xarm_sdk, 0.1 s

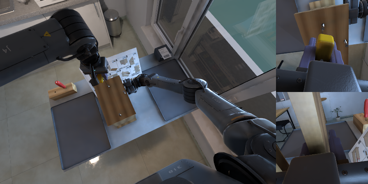R 505 12 221, -1 100 0, 100 1 0, 28. L 506 33 459, 0 0 -100, -34 -94 0, 26. Base. Camera 209 -21 963, 30 -13 -94, -40 -92 0
right.set_servo_cartesian([504.6, 11.5, 220.6, -43.8, -89.7, -45.8])
right.set_gripper_position(254)
left.set_servo_cartesian([505.6, 33.0, 458.9, 179.8, 0.1, -20.1])
left.set_gripper_position(231)
base.move(0.0, 0.0, 0.0)

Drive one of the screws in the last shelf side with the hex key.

right.set_servo_cartesian([504.6, 11.5, 220.6, -45.4, -89.7, -44.2])
right.set_gripper_position(1)
left.set_servo_cartesian([505.7, 33.0, 459.2, 179.8, 0.1, -20.1])
left.set_gripper_position(0)
base.move(0.3, 0.1, 0.0)
